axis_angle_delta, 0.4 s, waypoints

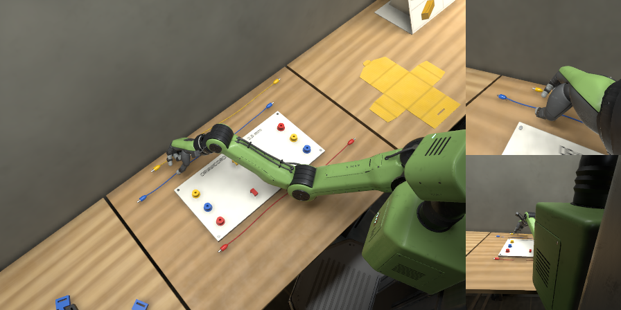R 738 -6 58, 21 51 -83, 93 -36 2, 15, tips 15 25 124, 15 68 125, 6 43 74, -10 40 66. Base. Camera 256 399 1104, 27 -43 -86, -90 -43 -6

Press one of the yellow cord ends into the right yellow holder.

position: 3.4 0.3 -1.1; rotation: 0.47 -0.05 -0.88 2.0; gripper: 1.7; thumb: 0.0 -0.1 0.1; index: 0.1 0.1 0.1; middle: 0.0 0.0 0.1; ring: 0.0 0.0 0.1
base: 0.0 0.0 0.0
